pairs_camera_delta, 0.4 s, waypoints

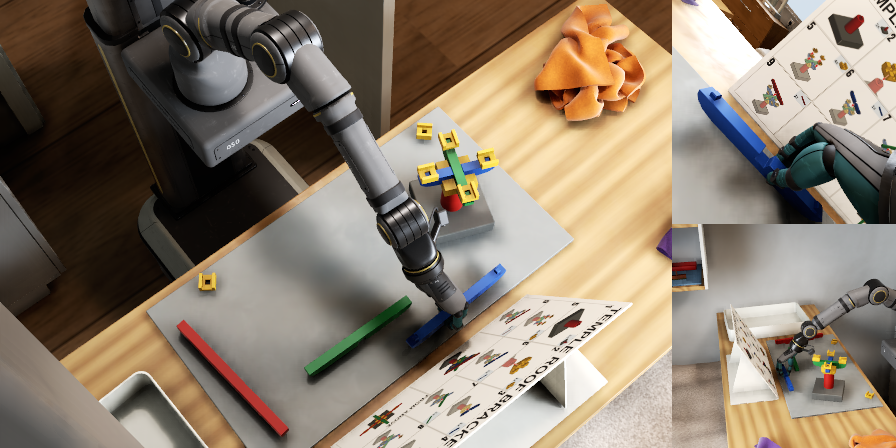R 183 146 1480, 3 44 90, 64 68 -36, 10, tips 13 29 106, 18 51 106, 4 51 108. Camera 2268, -3 -45 -89

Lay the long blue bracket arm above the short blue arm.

position x=+5 y=-119 z=-95 rotation rx=+0.5 ry=+6.7 rz=+12.2 grip=-10 thumb thumb_x=+0 thumb_y=+27 thumb_z=-11 index index_x=+0 index_y=-15 index_z=-6 middle middle_x=+0 middle_y=-13 middle_z=-5
